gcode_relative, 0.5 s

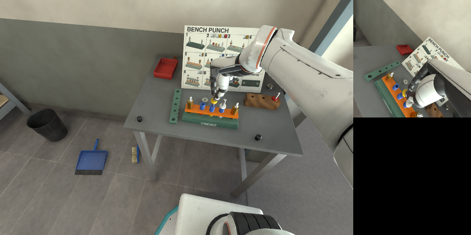R 514 112 157, 3 1 -100, 91 40 3, 0, tips 22 50 176, 23 78 179, 9 64 89, -15 61 79, -31 59 72. Base. Camera 15 171 597, 62 12 -78, 19 -98 0

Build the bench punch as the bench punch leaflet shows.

G91 G1 X0.9 Y-0.8 Z-15.8
